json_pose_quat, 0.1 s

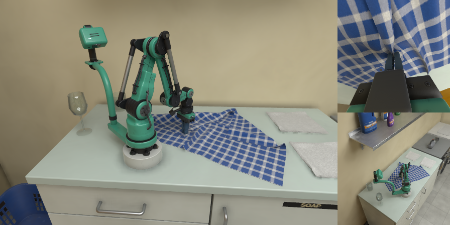R 228 11 16, -3 2 -100, -5 -100 -2, 3. Camera -315 -536 484, 57 69 -44, 77 -64 -2
{"arm": {"position": [0.228, 0.011, 0.016], "rotation": [0.009, -0.999, 0.027, 0.016], "gripper": 0.003}}

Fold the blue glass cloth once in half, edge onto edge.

{"arm": {"position": [0.228, 0.008, 0.016], "rotation": [0.008, -0.999, 0.027, 0.017], "gripper": 0.005}}
